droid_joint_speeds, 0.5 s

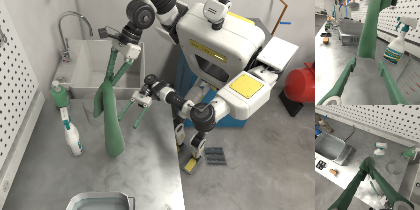R joints 168 0 -113 68 -81 24 164, 694 -85 439, 49 -9 -87, -18 -98 0, 2. L joints 97 -11 -103 89 0 -114 106, 602 -102 111, 93 22 -28, 23 -97 0, 74. Torso joints 429. Camera 1050 401 969, -54 -41 -73, -66 74 8

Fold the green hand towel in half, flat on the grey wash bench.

[0.00, 0.00, 0.00, 0.00, 0.00, 0.00, 0.00, 1.00, 0.00, -0.03, 0.00, -0.08, 0.00, 0.01, 0.00, 0.38, 0.000]
